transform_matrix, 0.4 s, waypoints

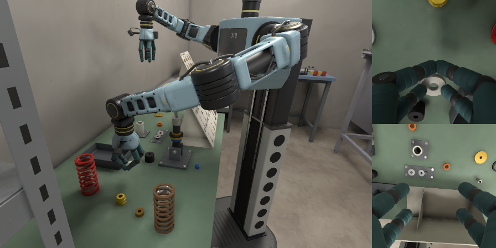R 378 -341 389, 0 0 -100, -39 -92 0, 57, tips 19 -36 131, 19 37 131, -19 37 131, -19 -37 131. L 518 98 84, -2 -9 -100, 95 -32 1, 0, tips 19 7 127, 19 -3 125, -19 -17 131, -19 17 131. Base. Camera 522 731 511, -29 -87 -40, -95 30 3
right matrix: 0.923 -0.385 0.002 0.378 -0.385 -0.923 -0.001 -0.341 0.002 0.000 -1.000 0.389; gripper: 0.057; thumb: 0.019 -0.036 0.131; index: 0.019 0.037 0.131; middle: -0.019 0.037 0.131; ring: -0.019 -0.037 0.131
left matrix: 0.324 0.946 -0.024 0.518 0.942 -0.325 -0.088 0.098 -0.091 0.006 -0.996 0.084; gripper: 0.000; thumb: 0.019 0.007 0.127; index: 0.019 -0.003 0.125; middle: -0.019 -0.017 0.131; ring: -0.019 0.017 0.131
base: 0.000 0.000 0.000

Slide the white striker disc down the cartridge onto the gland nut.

right matrix: 0.923 -0.385 0.002 0.378 -0.385 -0.923 -0.001 -0.341 0.003 0.000 -1.000 0.389; ring: -0.019 -0.036 0.131
left matrix: 0.419 0.907 -0.038 0.465 0.904 -0.421 -0.082 0.073 -0.090 0.000 -0.996 0.231; thumb: 0.019 -0.005 0.121; index: 0.019 0.014 0.115; middle: -0.019 0.017 0.111; ring: -0.019 -0.017 0.111
